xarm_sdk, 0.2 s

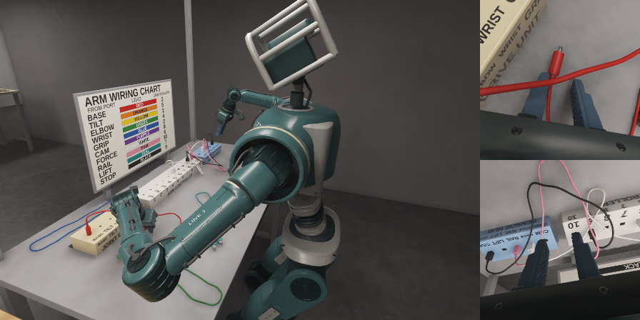R 445 -410 213, 34 0 -94, 0 100 0, 30. L 478 157 17, 19 -50 -85, -94 -34 -1, 28. Base. Camera -63 753 598, 30 -87 -39, -94 -33 3
right.set_servo_cartesian([444.8, -410.0, 212.9, 179.9, 20.2, 179.9])
right.set_gripper_position(231)
left.set_servo_cartesian([477.9, 156.5, 17.3, -179.6, -32.3, -70.4])
left.set_gripper_position(218)
base.move(0.0, 0.0, 0.0)

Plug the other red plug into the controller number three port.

right.set_servo_cartesian([444.9, -410.1, 212.8, 179.9, 20.2, 180.0])
left.set_servo_cartesian([484.3, 142.7, 16.3, -179.4, -32.4, -72.3])
base.move(0.0, -0.1, 0.0)
